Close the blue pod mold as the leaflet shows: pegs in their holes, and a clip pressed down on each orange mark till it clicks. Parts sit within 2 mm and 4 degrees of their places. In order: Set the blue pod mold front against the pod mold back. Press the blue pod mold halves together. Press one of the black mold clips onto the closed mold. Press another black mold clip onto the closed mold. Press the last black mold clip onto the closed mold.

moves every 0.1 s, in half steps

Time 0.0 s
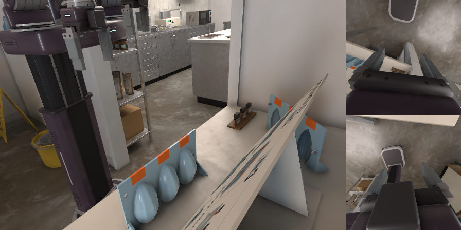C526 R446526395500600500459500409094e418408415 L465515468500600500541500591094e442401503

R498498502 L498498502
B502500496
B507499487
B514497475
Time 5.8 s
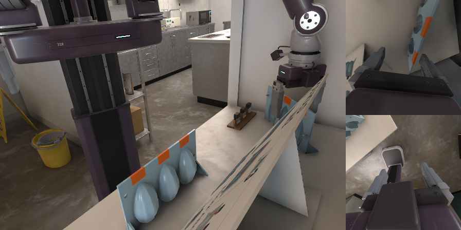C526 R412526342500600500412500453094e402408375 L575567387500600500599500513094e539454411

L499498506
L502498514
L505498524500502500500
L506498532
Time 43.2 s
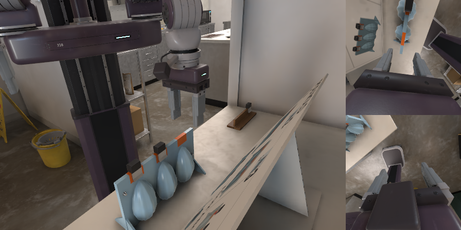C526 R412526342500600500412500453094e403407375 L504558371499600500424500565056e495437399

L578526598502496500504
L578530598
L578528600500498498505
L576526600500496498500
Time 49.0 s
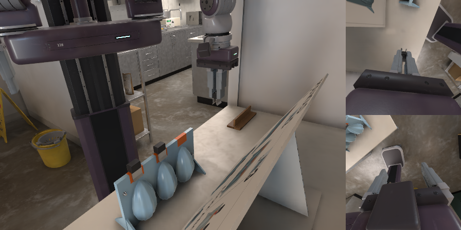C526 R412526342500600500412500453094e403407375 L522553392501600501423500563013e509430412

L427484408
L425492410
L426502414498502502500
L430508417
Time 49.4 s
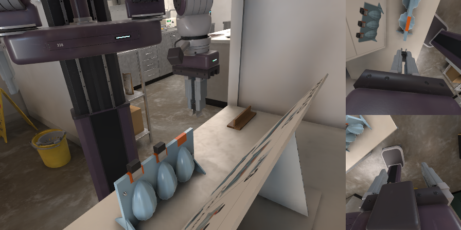C526 R412526342500600500412500453094e403407375 L508552375501600501423500564013e497432402

L442510432
L454510447
L470508465
L481506478
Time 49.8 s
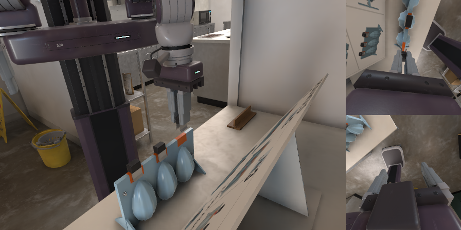C526 R412526342500600500412500453094e403407375 L498554362500600501423500564013e490436396

L491504489
hold
hold
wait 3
L502498504
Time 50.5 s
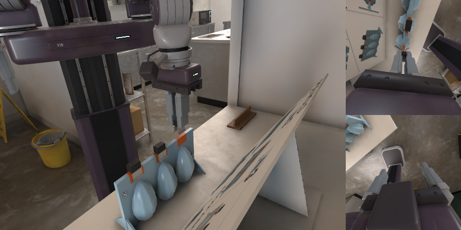C526 R412526342500600500412500453094e403407375 L497555361500600500423500564013e489437395

hold
hold
hold
L498502502
L498506502
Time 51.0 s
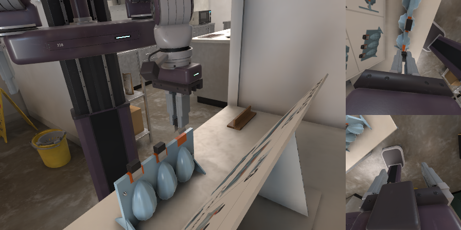C526 R412526342500600500412500453094e403407375 L497555361500600500423500564013e490437395

L500512502
L500516500
L500520500
L498522502
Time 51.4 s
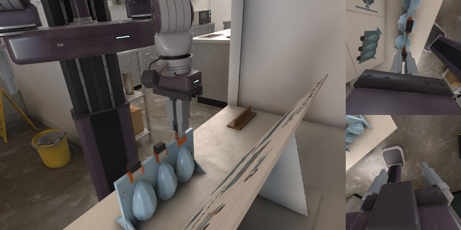C526 R412526342500600500412500453094e403407375 L497558361500600500423500564013e490440393

L498520504
L498516502
L498510502
L496508504
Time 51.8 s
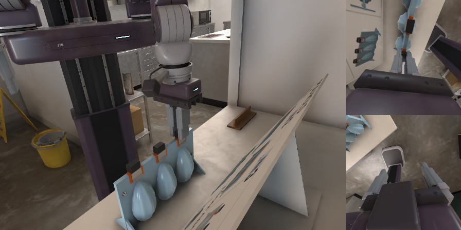C526 R412526342500600500412500453094e403407375 L497562361500600500423500564013e490442392

hold
L498506504
L498498504
L498492504
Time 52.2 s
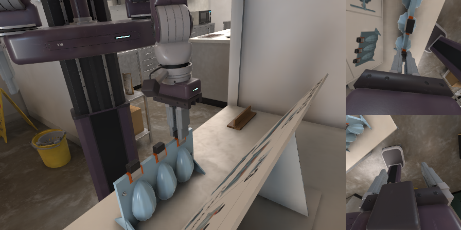C526 R412526342500600500412500453094e403408374 L497562361500600500423500564013e490442392

L500490502
hold
L498494502
hold
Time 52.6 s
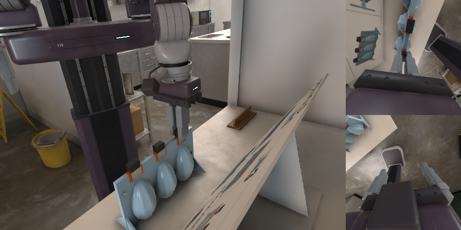C526 R412526342500600500412500453094e403407375 L497561361500600501423500564013e490442392

hold
L500500500
L500502500498500500515
L498500502
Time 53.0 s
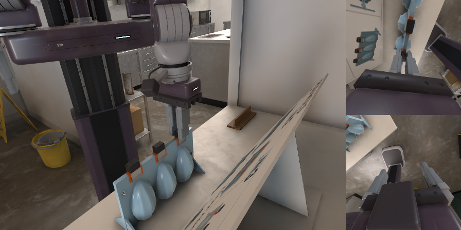C526 R412526342500600500412500453094e403407375 L497562361500600500423500564029e490442392

L498500504
hold
hold
L500494502
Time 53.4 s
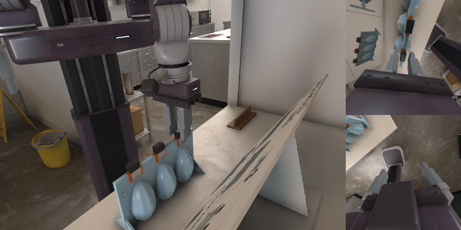C526 R412526342500600500412500453094e403407375 L497562361500600500423500564028e490442392

L498486504500500500504
L498478502
L496470498
L489460495
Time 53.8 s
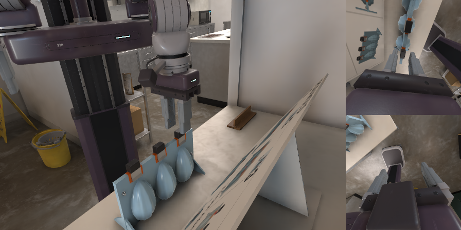C526 R412526342500600500412500453094e403407375 L496557360500600500423500564032e489439393

L481452494500500500506
L469442492
L459438491502500500507
L452438485
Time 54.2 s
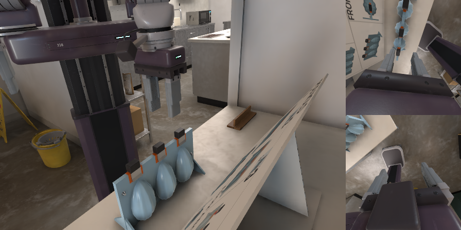C526 R412526342500600500412500453094e403407375 L489544358501600500423501564045e484431397

L452440483500500502504
L458450489
L469460493
L479474494
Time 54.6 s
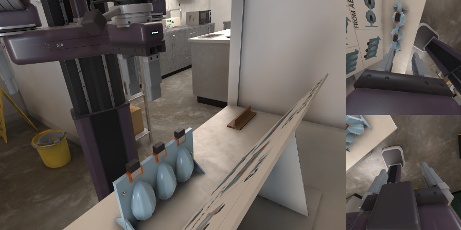C526 R412526342500600500412500453094e403407375 L480534355500600500423500564049e479425401

L487484495
L494492499
L498496502500500500504
hold
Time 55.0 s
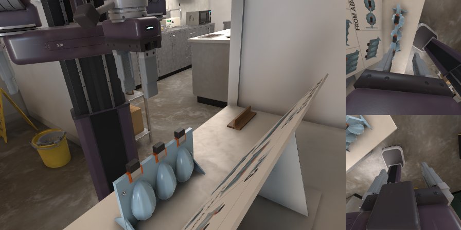C526 R412526342500600500412500453094e403407375 L479533355500600500423500564053e478424401

L500498504500500500497
hold
hold
hold
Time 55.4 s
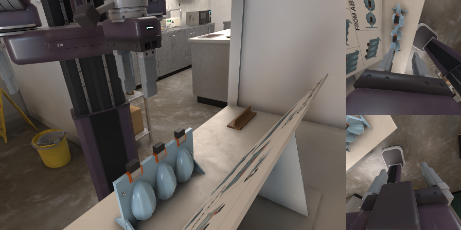C526 R412526342500600500412500453094e403407375 L479533355500600500423500564050e478424401

hold
hold
hold
hold
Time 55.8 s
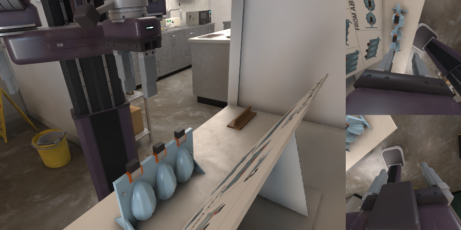C526 R412526342500600500412500453094e403407375 L479533355500600500423500564050e478424401

hold
hold
hold
hold
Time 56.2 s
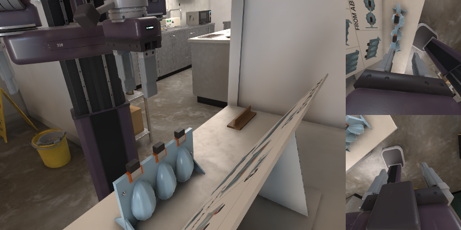C526 R412526342500600500412500453094e403407375 L479533355500600500423500564050e478424401

done
